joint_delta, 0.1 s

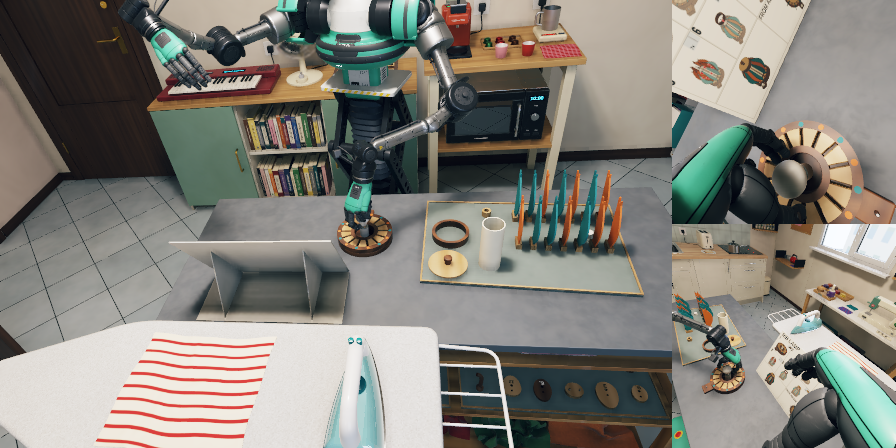R joints 81 26 -20 54 81 -113 -18, 533 -213 1339, -34 26 -90, 59 81 1, 96, tips 15 -12 123, 21 106 124, 4 106 125, -13 107 122, -28 104 102. L joints 31 38 -49 91 41 -74 26, 447 180 877, -37 8 -93, -91 20 37, 57, tips 15 -11 124, 23 -83 126, 7 -82 125, -10 -40 66, -21 -39 60. Torso joints 406. Base. Camera 1414 710 1764, -65 -42 -63, -45 88 -13

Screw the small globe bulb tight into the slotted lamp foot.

Rt500500500i500500500m500500500r500500500 L465474538517408431771501t500500500i500500500m500500500r500500499l500500500 B500500500
